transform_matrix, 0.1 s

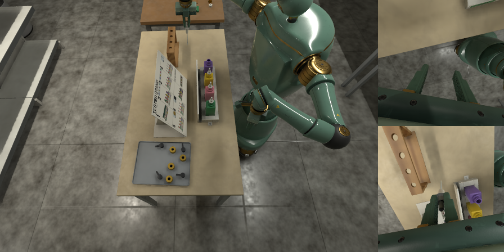R 459 -365 299, 0 -1 -100, -94 35 0, 13. L 379 301 211, 1 0 -100, -72 -70 -1, 50. Base. Camera 783 633 1071, -13 -43 -89, -94 34 -3
right matrix: -0.352 -0.936 -0.001 0.459 -0.936 0.352 -0.009 -0.365 0.009 -0.002 -1.000 0.299; gripper: 0.013
left matrix: 0.696 -0.718 0.006 0.379 -0.718 -0.696 0.004 0.301 0.001 -0.007 -1.000 0.211; gripper: 0.050
base: 0.000 0.000 0.000

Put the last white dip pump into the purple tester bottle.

right matrix: -0.351 -0.937 -0.004 0.447 -0.937 0.351 0.000 -0.324 0.002 0.003 -1.000 0.297; gripper: 0.009
left matrix: 0.696 -0.718 0.006 0.379 -0.719 -0.696 0.003 0.301 0.002 -0.007 -1.000 0.211
